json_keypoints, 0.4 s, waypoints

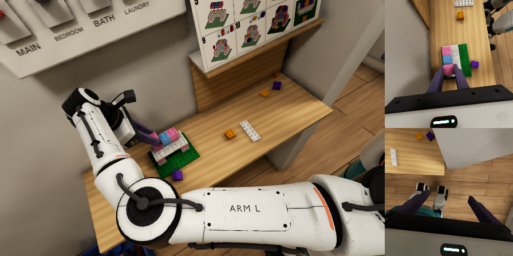R 299 -197 281, 0 0 -100, 0 -100 0, 128. L 478 512 114, 6 -38 -92, -99 -14 -1, 31. Base. Camera 81 463 652, 56 -13 -82, -39 -91 -13
{"right": {"points": [299.0, -196.8, 401.5, 299.5, -123.2, 281.2, 299.1, -271.2, 281.7]}, "left": {"points": [470.7, 557.8, 225.1, 452.6, 508.3, 114.3, 502.9, 515.4, 114.6]}, "base": [0.0, 0.0, 0.000]}

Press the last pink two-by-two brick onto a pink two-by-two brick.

{"right": {"points": [298.8, -196.9, 401.5, 299.2, -123.3, 281.3, 298.9, -271.3, 281.8]}, "left": {"points": [473.1, 558.6, 224.2, 469.6, 512.7, 113.0, 489.4, 515.4, 113.0]}, "base": [0.1, 0.0, 0.000]}
